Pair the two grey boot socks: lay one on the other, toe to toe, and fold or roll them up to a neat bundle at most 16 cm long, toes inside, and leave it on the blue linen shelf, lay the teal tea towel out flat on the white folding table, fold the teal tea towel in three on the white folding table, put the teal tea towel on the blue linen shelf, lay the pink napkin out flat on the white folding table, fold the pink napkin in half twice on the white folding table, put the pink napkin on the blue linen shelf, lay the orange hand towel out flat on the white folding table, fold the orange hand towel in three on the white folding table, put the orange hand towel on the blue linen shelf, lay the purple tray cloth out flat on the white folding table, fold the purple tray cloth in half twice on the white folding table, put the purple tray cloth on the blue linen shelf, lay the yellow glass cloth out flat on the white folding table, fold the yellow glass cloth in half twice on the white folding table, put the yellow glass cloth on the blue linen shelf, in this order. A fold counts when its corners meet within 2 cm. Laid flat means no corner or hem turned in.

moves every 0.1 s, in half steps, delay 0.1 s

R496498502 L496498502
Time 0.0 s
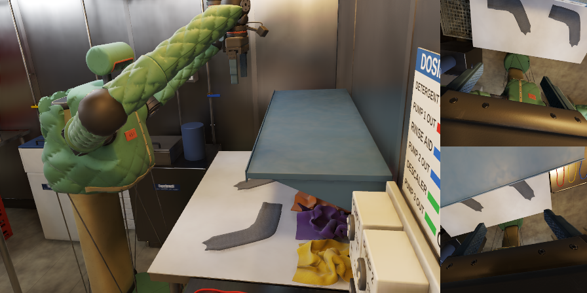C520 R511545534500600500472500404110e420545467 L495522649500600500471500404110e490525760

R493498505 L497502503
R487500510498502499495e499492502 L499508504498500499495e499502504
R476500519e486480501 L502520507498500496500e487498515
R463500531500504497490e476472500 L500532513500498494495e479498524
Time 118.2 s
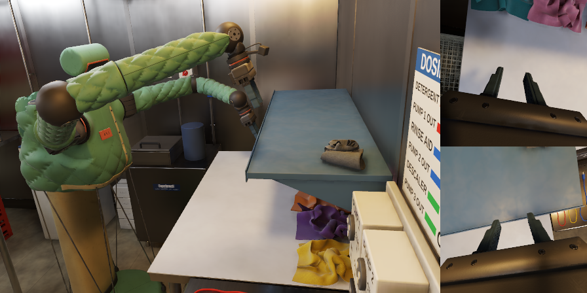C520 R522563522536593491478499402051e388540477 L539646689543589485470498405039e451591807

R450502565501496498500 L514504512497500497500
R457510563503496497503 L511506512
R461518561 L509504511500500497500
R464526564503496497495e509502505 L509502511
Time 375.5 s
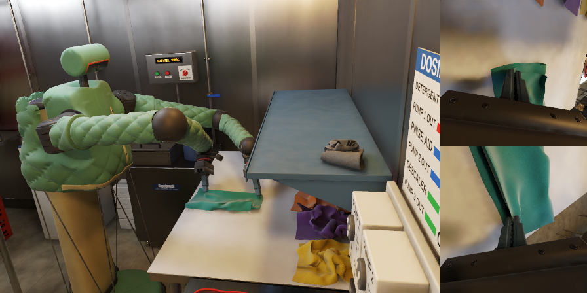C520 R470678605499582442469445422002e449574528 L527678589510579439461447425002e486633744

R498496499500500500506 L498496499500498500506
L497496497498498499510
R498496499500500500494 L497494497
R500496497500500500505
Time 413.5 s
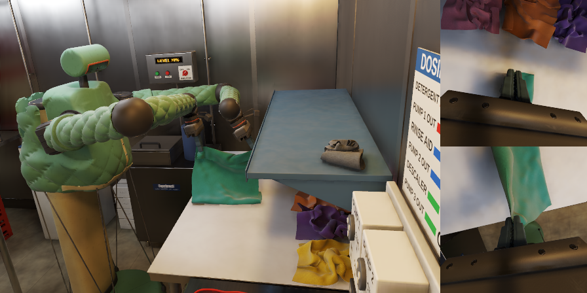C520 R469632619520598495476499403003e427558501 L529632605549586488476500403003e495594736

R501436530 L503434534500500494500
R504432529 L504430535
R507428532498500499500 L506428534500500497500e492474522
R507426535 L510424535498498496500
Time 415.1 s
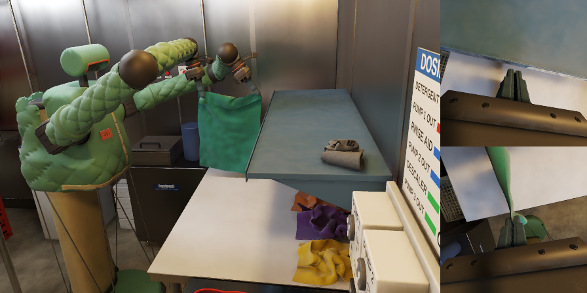C520 R475579646522597494478499402003e431528527 L535578633556582487478499402003e485570758

hold
hold
hold
hold
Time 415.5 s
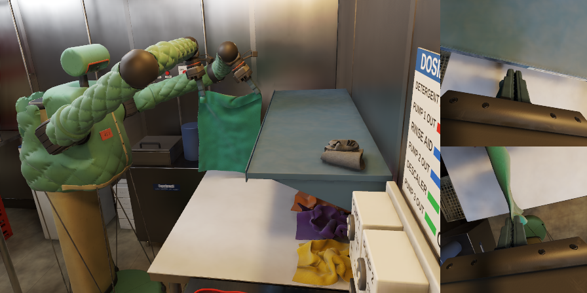C520 R476578646522597494478499402003e431528527 L535577633556582487478500402003e485569758

hold
R494496495 L495496496
L495496493
R494496495
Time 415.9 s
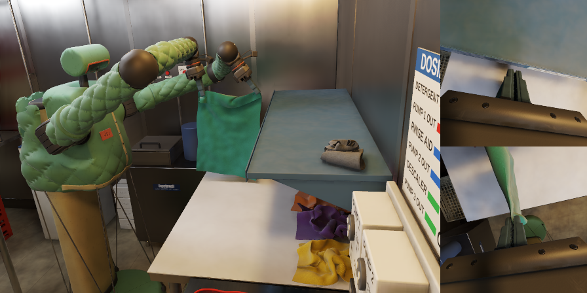C520 R475578646522597494478499402003e431528527 L535577633556582487478500402003e485569758

hold
hold
hold
hold
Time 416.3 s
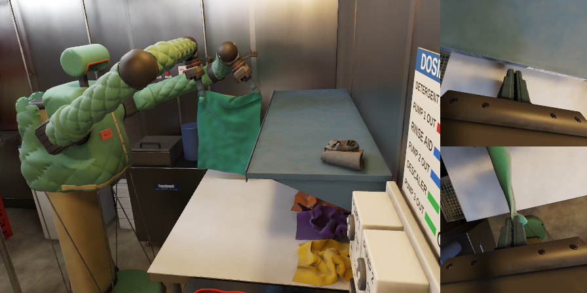C520 R475578646522597495478499402003e431528527 L535577632556582487478500402003e485569758

hold
hold
hold
hold
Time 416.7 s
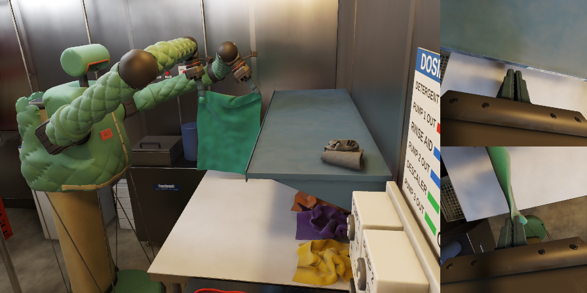C520 R475578646522597494478499402003e431528527 L535577632556582487478500402003e485569758

hold
hold
hold
hold
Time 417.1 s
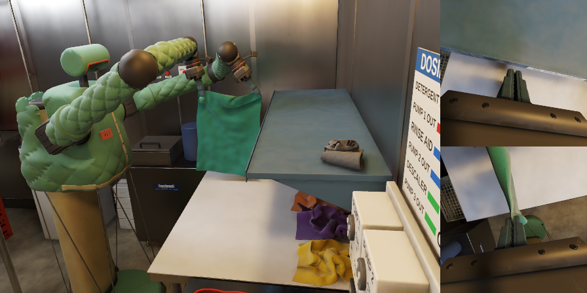C520 R475578646522597494478499402003e431528527 L535577632556582487478500402003e485569758

hold
hold
hold
hold
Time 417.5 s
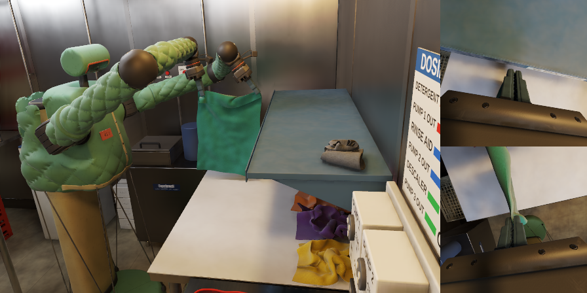C520 R475578646522597494478499402003e431528527 L535577632556582487478500402003e485569758

hold
R498506493 L497500492
R499518486 L496504483501500498500
R498532475 L496510473
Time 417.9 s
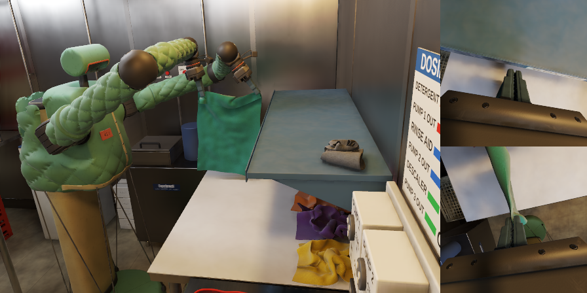C520 R475580645522597494478499402003e431528526 L535578632556582487478500402003e485569757

R494540466e501530472 L494512466
R491542464 L491516464
R491540464 L488518461
R487538463 L484524457
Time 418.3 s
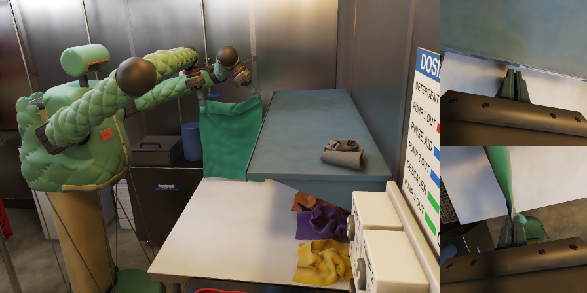C520 R475589638522597495478500402003e430533520 L534581625556582488478500402003e488570752

R487538457 L482532450500502500500
R485538453 L481538445e518516455
R486536449502502501500e484532454 L484540442
R484534445 L484542442
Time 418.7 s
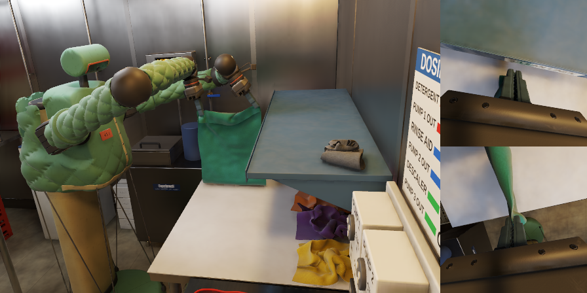C520 R473598629522597495478500402003e427539512 L531589614556582487478500403003e491572744

R483534446500502500500 L480546443498502499500
R483536449 L480548446
R485536450 L480548449500502500500
R483538452499502502500 L484544447
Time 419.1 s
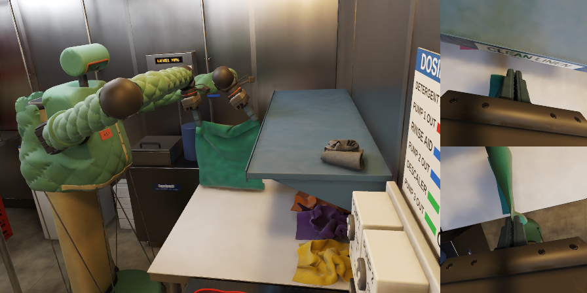C520 R470606617522597495477500403003e422544502 L528600602556582487477500403003e494576735

R485538453e476534461 L486544446500502500500
R482538453500502500500 L486542446500502500500e511524447
R482538453 L483544449500502503500
R483538452500502500500 L485542450
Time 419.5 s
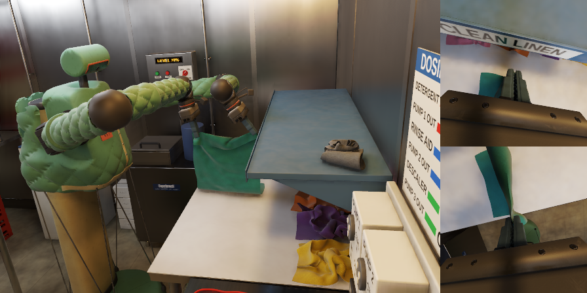C520 R467615607521598494475500403003e415550493 L526610590556582486475500403003e497580724

R488540453 L488542450
R489540451499502502500 L489542448500502503500
R489540451 L488546450e506528447
R489540457502502501500 L488544456500502503500
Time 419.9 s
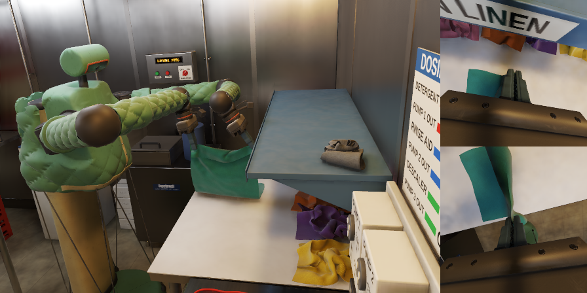C520 R465624596520598494474499403003e409557484 L523620579553583486474500403003e498585713

R487542460 L487544457
R487542460499502502500 L487546457500502503500
R490540460e468530473 L485546456500502503500e499528449
R488544456499502502500 L485546450499504504500
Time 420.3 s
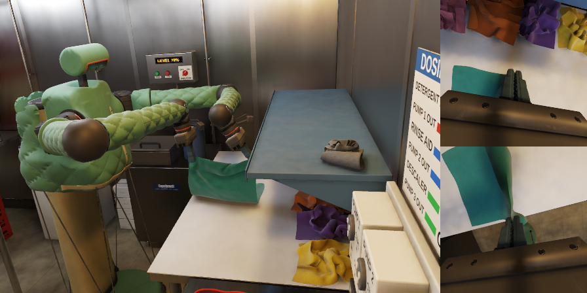C520 R462634586520598494473499404003e401565476 L521631568552585486473500404003e499590703

R485546453497502500500 L484548447499504504500
R485546450496502502500 L483548443498504506500
R483546449495504503500 L481552439496504507500
R483544449493504502500e467526477 L484550442496504507500e493538444
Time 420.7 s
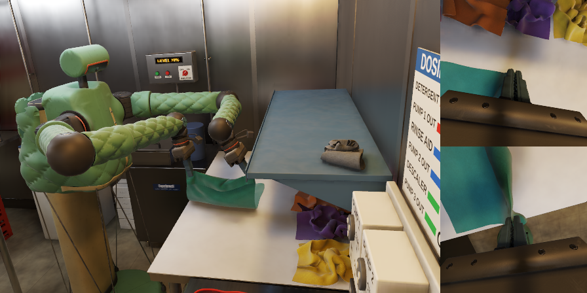C520 R460645575518598492472497404003e393571470 L518643556548586484471499404003e499597692

R480544449493504502500 L484548447495506506500
R482542450493504502500 L485542450494506508500
R483542452492502503500 L485544450495506509500
R486540454492502503500 L488538453495504509500
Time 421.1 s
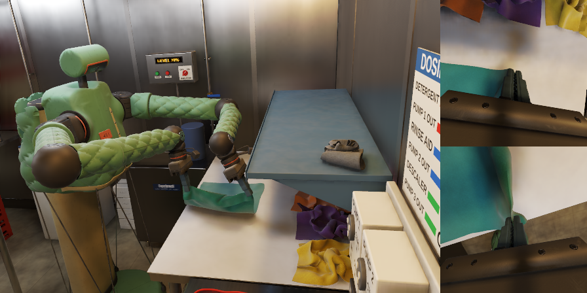C520 R456655563516598487469492405003e384576465 L515654543542589480467494406003e497604682

R490540460493502502500e479520487 L488540456495504509500e486534454
R492538467495502503500 L493538462496504507500
R495534475496502502500 L493538471496504507500
R495534485497502500500 L494538482498502509500
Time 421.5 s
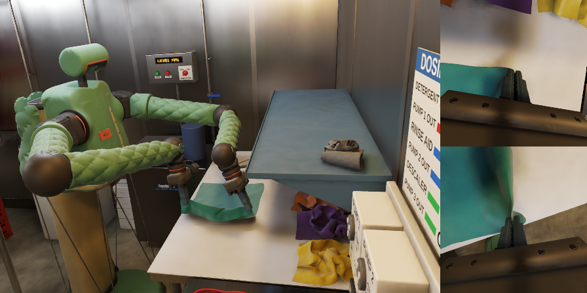C520 R454664554514597482468487406003e379580462 L513663534535591476465489407003e495610674

R495530490497502500500 L497534492499500507500
R497528500 L498530499502500504500
R499526507500500500500 L499526504502500504500
R502524513501500498500 L501524508503500505500
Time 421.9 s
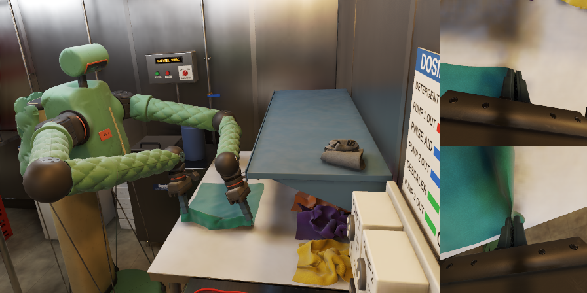C520 R454672552513597481467486406003e379584461 L513671531531592477465488407003e493616671

R504522514504498498500 L502524513505498504500e495512485
R504520514504498498500 L502522513506498502500
R502518510504500498500 L499516510506498502500
R500512506505500497500e497506497 L498512506506498502500
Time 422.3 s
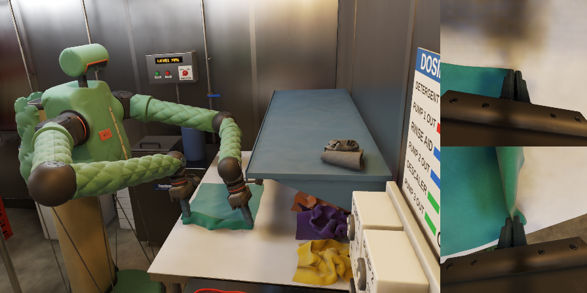C520 R455677554514598484468489406003e381587462 L513677533528594480467490406003e493618671

R497510500507498498500 L499510502507498501500
R493508489507498498500 L497506492507498501500
R490508481507498498500 L491506482508496499500
R491502477508496497500 L493502478507496498500
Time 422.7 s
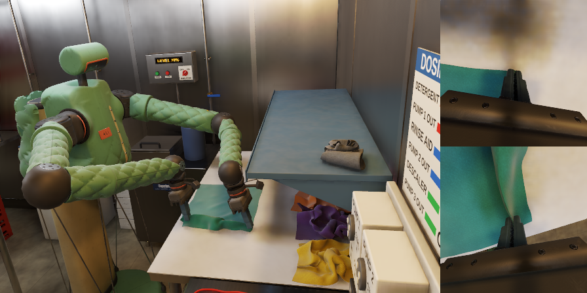C520 R454679553516598489469494405003e377589461 L513679532527595486468495405003e492618667

R491500477507496498500 L493504481507496498500
R493500481504498498500 L493502484506496500500
R495498488504498498500 L493500489504498498500
hold
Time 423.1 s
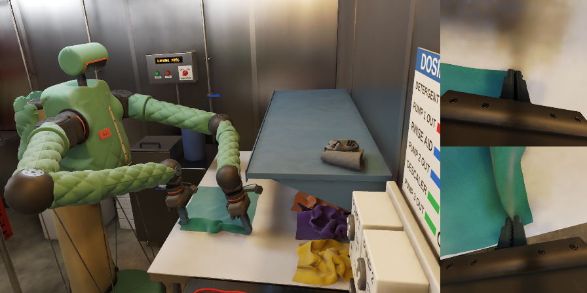C520 R453680548518598493471499404003e368590457 L512680528528596492471500404003e489617660

R497498500
hold
hold
L499498502
hold
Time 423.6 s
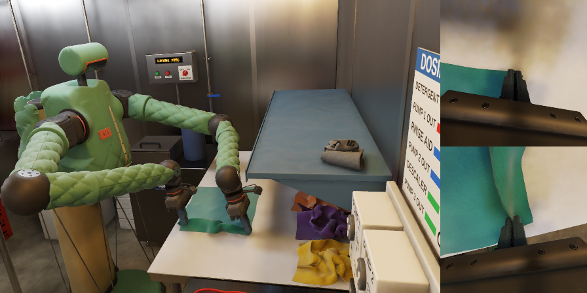C520 R453680547518598495472500404003e366590457 L511680527529595492471501404003e489617658

R499500502 L499500502
hold
hold
hold
